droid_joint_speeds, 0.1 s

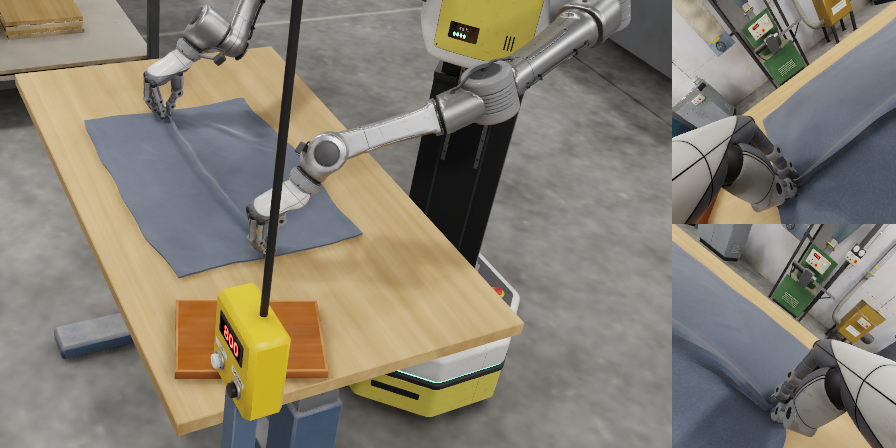R joints -43 66 11 115 23 -49 70, 331 -686 21, 2 -2 -100, 73 -68 3, 0, tips 17 39 135, 25 53 135, 5 53 135, -11 51 132. L joints 82 -9 -99 43 66 -33 46, 694 -288 21, 2 -2 -100, -74 68 -3, 0, tips 17 -40 135, 26 -54 136, 2 -52 134, -11 -49 130. Torso joints 727. Camera 2057 150 1143, -79 -17 -59, -30 95 13

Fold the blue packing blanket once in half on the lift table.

[-0.20, 0.26, 0.34, 0.17, 0.36, -0.06, -0.07, 1.00, 0.000, 0.003, -0.010, 0.000, 0.000, 0.000, 0.000, 0.000, 0.000, 0.000, 0.000, 0.000, 0.20, 0.32, 0.15, 0.56, -0.19, -0.28, 0.35, 1.00, 0.000, 0.000, 0.000, 0.000, 0.000, 0.000, 0.000, 0.000, 0.000, 0.000, 0.000, 0.000, 0.002]
